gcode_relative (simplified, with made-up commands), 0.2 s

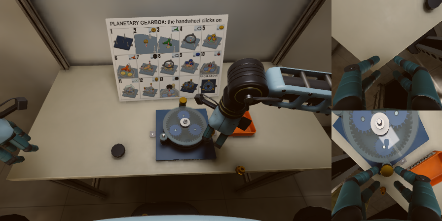R 335 -157 96, 0 0 -100, 80 -60 0, 31, tips 19 -24 131, 19 24 131, -19 24 131, -19 -23 131. L 289 370 134, 0 0 -100, -65 -76 0, 28, tips 19 22 131, 19 -23 131, -19 -22 131, -19 21 131. Base. Head -1 56. Camera 124 -1 538, 56 -1 -83, -2 -100 0

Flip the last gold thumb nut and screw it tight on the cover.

T1 G91 G1 X7.1 Y-1.9 Z0.0 A0.0 B0.1 C24.7 S31.6
T2 G91 G1 X0.0 Y0.0 Z0.0 A0.0 B0.0 C0.0 S28.3
